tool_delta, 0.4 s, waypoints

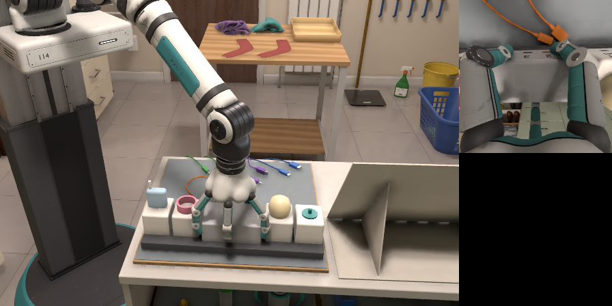R -1 641 737, -1 100 0, 49 1 -87, 103, tips 0 -68 146, 57 -29 149, 47 61 146, -20 27 147, -68 -17 146. Base. Camera 1560, 0 53 85, 100 0 0

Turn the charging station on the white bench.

R486527492502500498485t500534496i460522491m463453491r528461468l554511488 B500500500
